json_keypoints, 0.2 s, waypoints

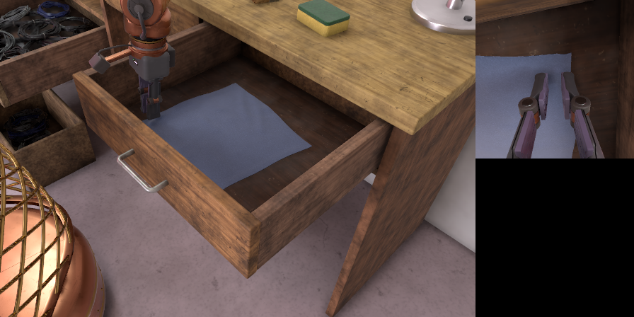R 158 -470 660, -7 9 -99, 80 61 0, 14. Camera -506 -659 1188, 71 1 -71, 3 -100 2
{"arm": {"points": [166.3, -481.0, 779.1, 144.4, -480.4, 659.9, 171.7, -459.6, 659.9]}}

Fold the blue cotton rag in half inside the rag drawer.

{"arm": {"points": [169.0, -475.8, 757.1, 144.7, -477.9, 637.7, 178.4, -452.8, 637.8]}}
